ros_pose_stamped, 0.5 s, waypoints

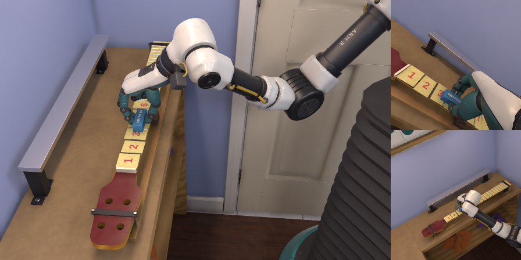R 576 -365 64, 8 -5 -100, 82 -57 10, 17, tips 15 31 124, 24 62 125, 6 63 125, -10 43 56, -22 42 51. Base. Camera 800 279 617, -37 -65 -66, -87 50 0
pose: {position: {x: 0.5763, y: -0.3646, z: 0.0640}, orientation: {x: 0.884, y: 0.464, z: 0.024, w: 0.041}}
gripper: {position: 0.0168}
thumb: {thumb_x: 0.0150, thumb_y: 0.0307, thumb_z: 0.1241}
index: {index_x: 0.0244, index_y: 0.0624, index_z: 0.1249}
middle: {middle_x: 0.0056, middle_y: 0.0626, middle_z: 0.1255}
ring: {ring_x: -0.0099, ring_y: 0.0428, ring_z: 0.0556}
little: {little_x: -0.0220, little_y: 0.0417, little_z: 0.0505}
base: {forward: 0.0000, left: 0.0000, turn_left: 0.000}

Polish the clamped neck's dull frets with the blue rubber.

pose: {position: {x: 0.5921, y: -0.3755, z: 0.0613}, orientation: {x: 0.884, y: 0.464, z: 0.023, w: 0.040}}
gripper: {position: 0.0019}
thumb: {thumb_x: 0.0170, thumb_y: 0.0494, thumb_z: 0.1181}
index: {index_x: 0.0231, index_y: 0.0536, index_z: 0.1221}
middle: {middle_x: 0.0051, middle_y: 0.0534, middle_z: 0.1211}
ring: {ring_x: -0.0100, ring_y: 0.0430, ring_z: 0.0555}
little: {little_x: -0.0212, little_y: 0.0407, little_z: 0.0512}
base: {forward: -0.0003, left: 0.0005, turn_left: 0.000}
